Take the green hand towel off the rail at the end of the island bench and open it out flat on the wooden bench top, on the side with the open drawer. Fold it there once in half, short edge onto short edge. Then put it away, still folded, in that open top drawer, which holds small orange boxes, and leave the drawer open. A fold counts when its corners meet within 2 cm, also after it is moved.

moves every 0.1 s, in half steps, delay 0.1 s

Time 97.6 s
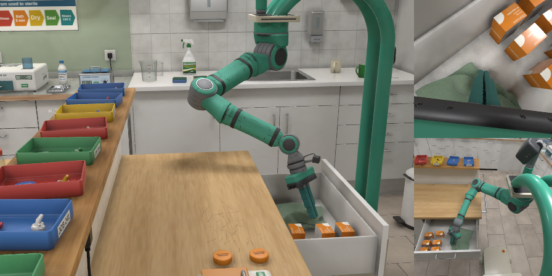C517 R600699639531590470431500428003e497595698

R516524457496510498500
R512526469499508498500
R508526479
R503522486498504501500
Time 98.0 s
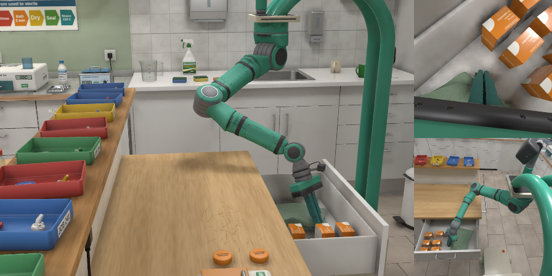C517 R603705632531590468427500431003e502601696

R502516492e508510498
R502508496
hold
R500502500
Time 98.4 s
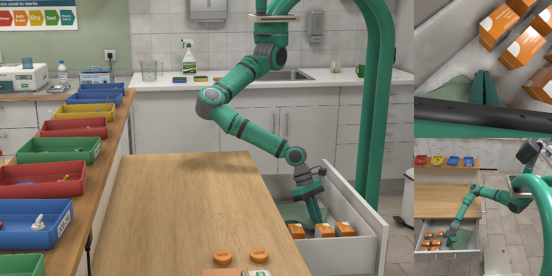C517 R603707631530590467427500432003e504602695

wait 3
R501502497502500499511
R501502497502502499525
R503502493
R505504492500500500514
